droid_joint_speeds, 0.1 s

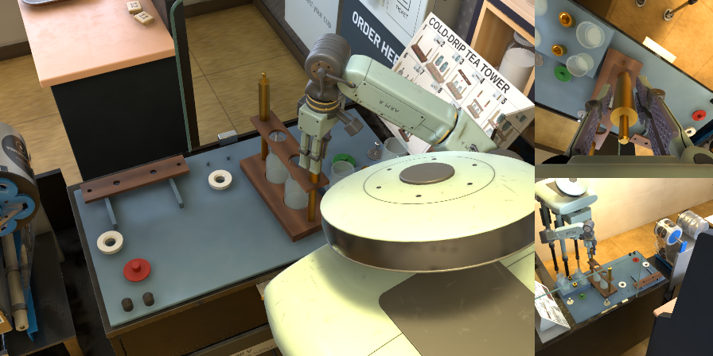R joints 89 108 -53 114 -56 112 -162, 537 -149 244, 2 1 -100, -36 93 0, 34. Torso joints 619. Base. Camera -127 382 1111, 57 -35 -74, -53 -85 0

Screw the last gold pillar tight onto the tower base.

[0.00, 0.00, 0.00, 0.00, 0.00, 0.00, 0.00, 0.89, 0.000, 0.000, 0.000, 0.00]
